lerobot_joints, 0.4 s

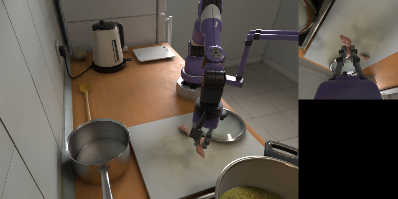R joints -21 35 83 0 62 18, 360 137 82, 0 0 -100, 4 -100 0, 10. Camera 800 206 543, -71 -38 -59, -47 88 -1
{"j1.pos": -20.8, "j2.pos": 34.6, "j3.pos": 82.9, "j4.pos": 0.1, "j5.pos": 62.4, "j6.pos": 18.2, "grip.pos": 12}

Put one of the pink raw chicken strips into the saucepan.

{"j1.pos": -20.0, "j2.pos": 33.9, "j3.pos": 81.9, "j4.pos": 0.0, "j5.pos": 64.0, "j6.pos": 18.1, "grip.pos": 11}
